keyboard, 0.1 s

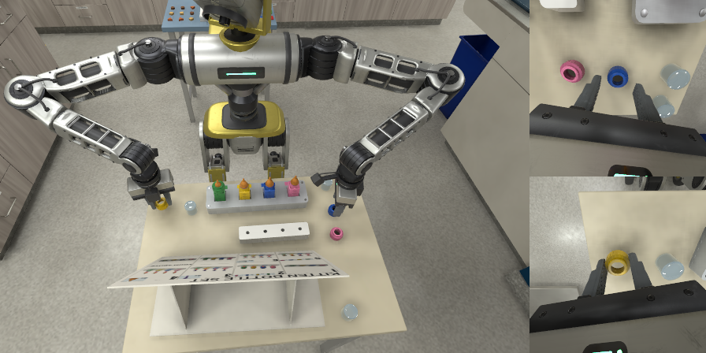R -294 738 440, 0 100 0, 95 0 30, 35. L 231 727 435, 0 100 0, 15 0 99, 52. Base. Camera 1614, 2 81 59, 100 -2 0

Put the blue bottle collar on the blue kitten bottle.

R> d16 r15 s2 q5 x9
